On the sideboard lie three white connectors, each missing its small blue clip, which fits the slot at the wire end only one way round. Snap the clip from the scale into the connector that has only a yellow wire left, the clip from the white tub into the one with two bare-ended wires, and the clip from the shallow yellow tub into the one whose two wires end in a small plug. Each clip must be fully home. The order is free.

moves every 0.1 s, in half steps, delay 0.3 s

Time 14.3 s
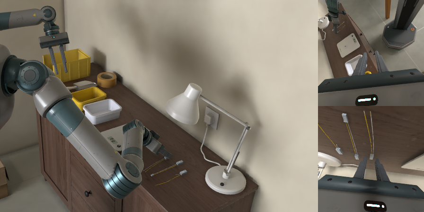C531 R529780613557571542440500580030e485723500 L403717670529585455405518473030e305670670

R498506499
R498504499
R497504498
R497504498
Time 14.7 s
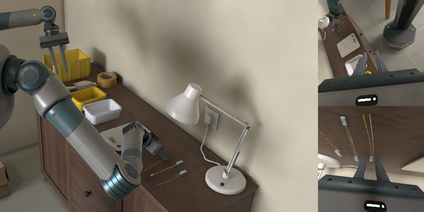C531 R529782613557571542440500580030e484724500 L403717670529585455405518473030e305670670

R498504499
R498504499
R498504499
R498506499
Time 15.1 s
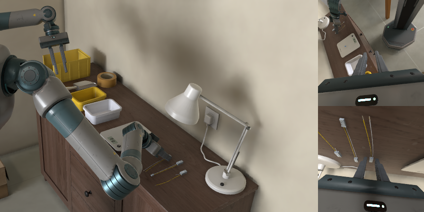C531 R528783613557571542440500580030e483725500 L403717670529585455405518473030e305670670

R498498499
hold
hold
hold
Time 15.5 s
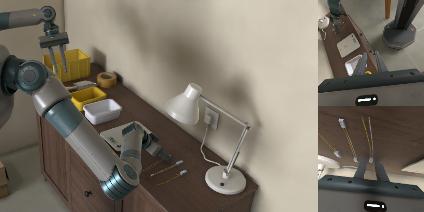C531 R528783613557570543440500580030e483725500 L403717670529585455405518473030e305670670

hold
hold
R498498499500500500470 L504504493497498498500
R498494499 L514512485492494497500
R498476499504502505500 L527526477485490493500
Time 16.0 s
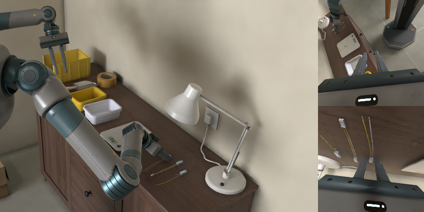C531 R528783613557571542440500580030e483725500 L403717670529585455405518473030e305670670

R493454500507506511500 L539536468479486492500
R472444503510510521500 L552546459474482488500
R449444510513514527500 L561554453468480487500
R425456514516516534500e496512510 L567560450465476485500
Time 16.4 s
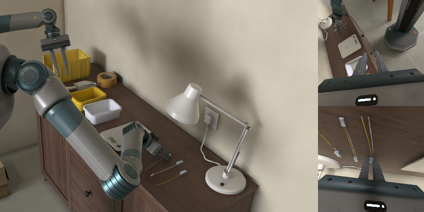C531 R528781613556571543440499580013e483725500 L406720668532582452407518469030e305673669

R409466520519518538500e487526513 L570562450463476484500
R401474522520518539500e481534514 L573562449463474484500
R398476523519520541500e475542517 L573562449463474484500
R401476522519520541500e476542523 L572562451463474484500
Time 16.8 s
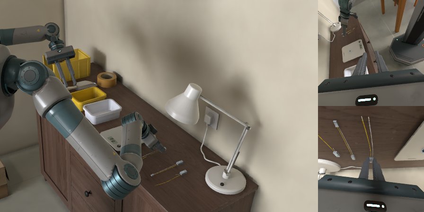C531 R520773615548576544449483584013e484724500 L416729661543569442412518455030e308686667

R403478522515520543500 L572562451463474484500
R411480521513518544500 L572562451463474484500
R416480520510518544500 L570560452465474485500
R423480520509516546500 L566556456467476484500
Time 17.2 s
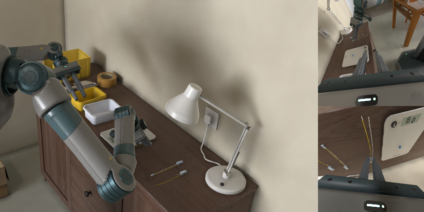C531 R506770619537580548462466586013e480730502 L427739654556554437420514441030e312702661

R427480518506516546500 L559550459471478486500
R433482517503516547500 L546542468476482489500
R435482516502516546500 L535532475482486491500
R440482516499514547500 L524522484487490494500
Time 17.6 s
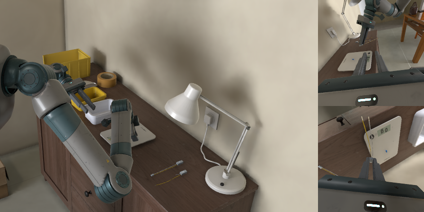C531 R490766623519584551485452586013e477736507 L441750645570533437431506427030e316719652

R443482516499514547500 L517514487492492495500
R447482516498514548500e501512536 L510508492
R450482516498514548500 L504504493497498498500
R453482515496512547500
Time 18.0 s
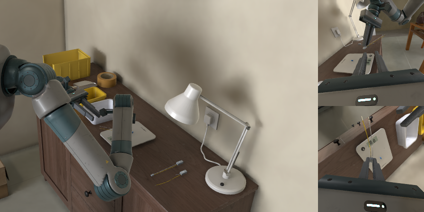C531 R480764626501586550506450586013e476741514 L447756641576523439437501422030e320728645

R454482513496512547500
R455480514494512546500
R455480514494512546500
R457480515494510546500
